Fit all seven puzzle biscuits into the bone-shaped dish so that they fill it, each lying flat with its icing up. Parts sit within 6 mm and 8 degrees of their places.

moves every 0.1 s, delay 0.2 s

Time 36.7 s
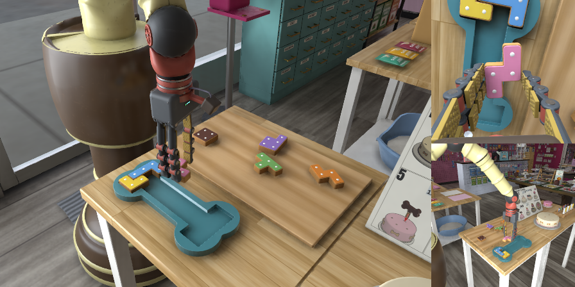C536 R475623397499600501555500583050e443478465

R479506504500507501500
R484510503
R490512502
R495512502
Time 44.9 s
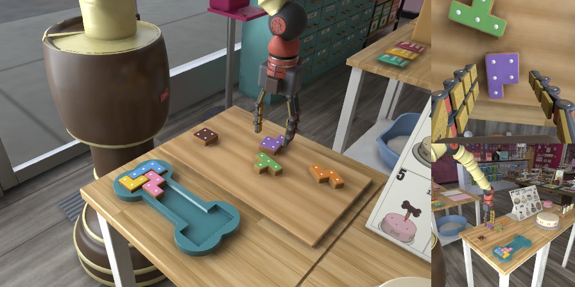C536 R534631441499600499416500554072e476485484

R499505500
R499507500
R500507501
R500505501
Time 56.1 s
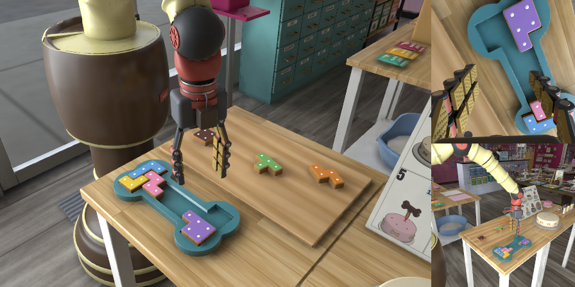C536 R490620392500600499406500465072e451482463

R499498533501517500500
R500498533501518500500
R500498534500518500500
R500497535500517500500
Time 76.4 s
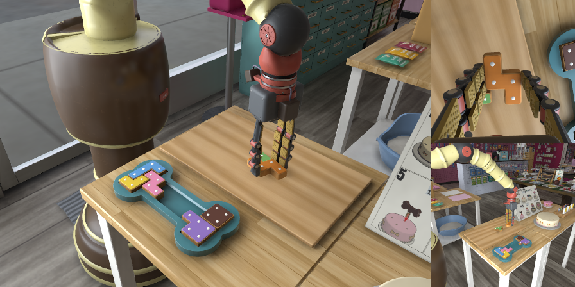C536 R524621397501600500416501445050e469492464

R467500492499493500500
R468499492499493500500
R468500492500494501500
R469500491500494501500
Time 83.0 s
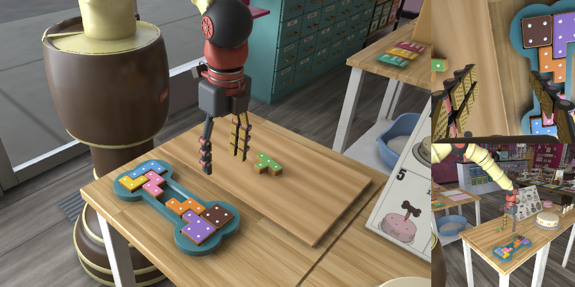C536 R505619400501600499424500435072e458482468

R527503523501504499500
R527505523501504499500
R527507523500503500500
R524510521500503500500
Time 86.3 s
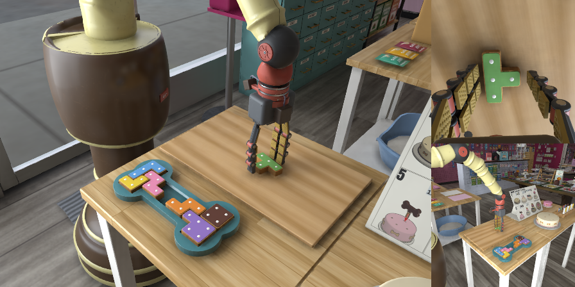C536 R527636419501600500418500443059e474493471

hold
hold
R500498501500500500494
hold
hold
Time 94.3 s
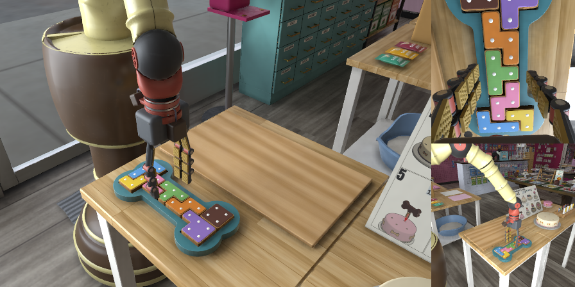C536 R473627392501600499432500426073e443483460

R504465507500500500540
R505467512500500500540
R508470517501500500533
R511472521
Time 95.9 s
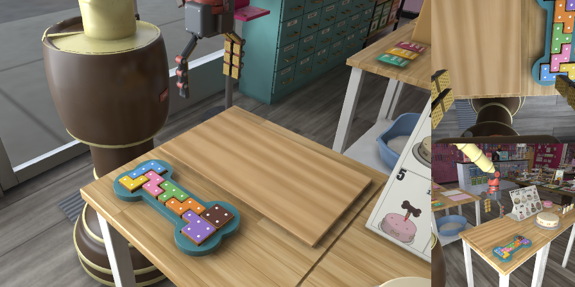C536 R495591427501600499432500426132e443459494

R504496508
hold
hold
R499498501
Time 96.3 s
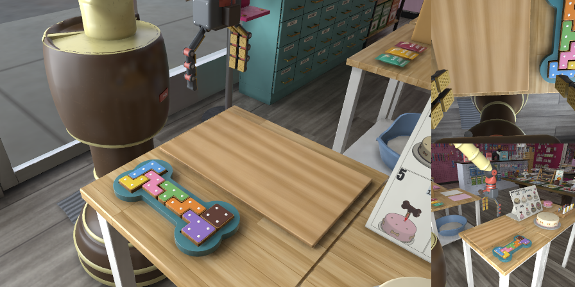C536 R498590431501600499432500426132e443458495

hold
hold
hold
hold
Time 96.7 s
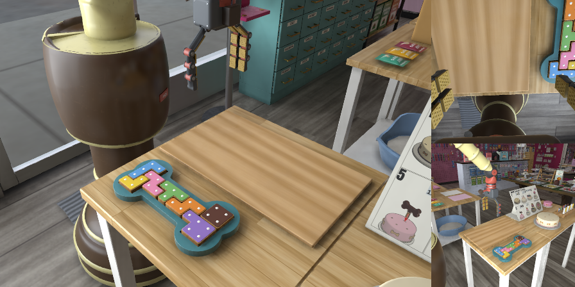C536 R498590431501600500432500426132e443458495

hold
hold
hold
hold
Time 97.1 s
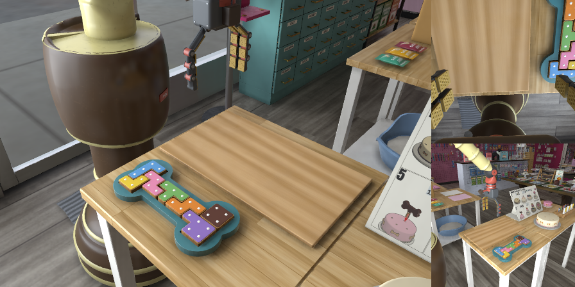C536 R498590431501600500432500426132e443458495

done
